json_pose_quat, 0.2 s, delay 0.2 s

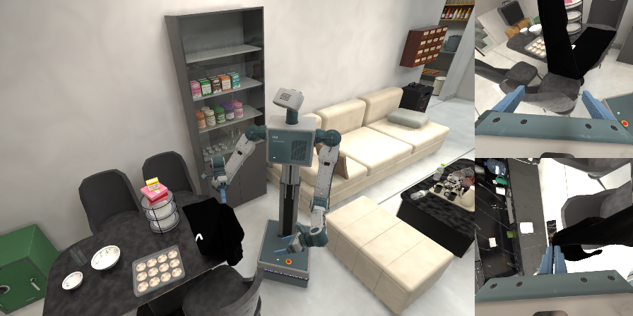R 607 -280 1298, 69 33 -64, -49 -45 -75, 2. L 665 27 1099, 1 -83 -56, -94 19 -29, 110. Camera 1448 114 2162, -79 -28 -55, -29 96 -8
{"right": {"position": [0.607, -0.280, 1.298], "rotation": [0.333, -0.810, 0.408, -0.259], "gripper": 0.002}, "left": {"position": [0.665, 0.027, 1.099], "rotation": [0.265, 0.507, -0.724, 0.384], "gripper": 0.110}}

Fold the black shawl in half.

{"right": {"position": [0.598, -0.290, 1.249], "rotation": [0.303, -0.821, 0.417, -0.243]}, "left": {"rotation": [0.265, 0.507, -0.724, 0.385]}}
